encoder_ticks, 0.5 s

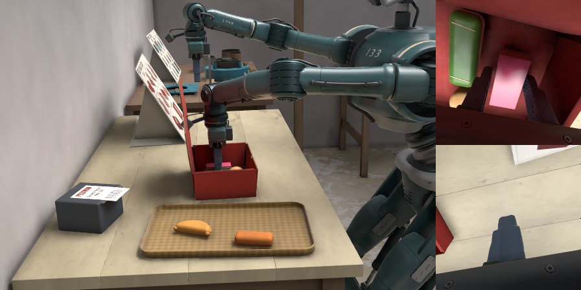R joints 101 47 -81 64 -91 108 -161, 550 -374 231, 0 0 -100, -3 -100 0, 0. L joints 93 -9 -110 55 -75 75 -119, 510 -82 28, 0 0 -100, -1 -100 0, 41. Torso joints 324. Base. Camera 579 1367 538, -5 -95 -30, -100 6 -4
3195,2580,1125,2774,1018,3278,219,0,3108,1950,791,2676,1195,2899,693,41,324,0,0,2048

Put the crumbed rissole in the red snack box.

3195,2580,1124,2773,1018,3278,218,0,3169,1966,827,2700,1222,2951,714,41,324,0,0,2048
